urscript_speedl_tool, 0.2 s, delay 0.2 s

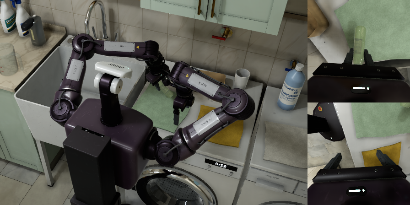R 144 1220 1159, 0 100 0, 46 0 89, 110. L 56 1264 1392, 19 96 19, -74 27 -61, 31. Base. Camera 1361, 1 70 71, 100 -1 0

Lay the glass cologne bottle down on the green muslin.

speedl(in_tool([0.000, 0.000, 0.000, 0.00, 0.00, 0.00]), a=5) # right
rq_move(0) # right
speedl(in_tool([0.046, 0.047, 0.021, -0.18, 0.27, -0.40]), a=5) # left
rq_move(200) # left
set_base([0.000, 0.000, 0.00])
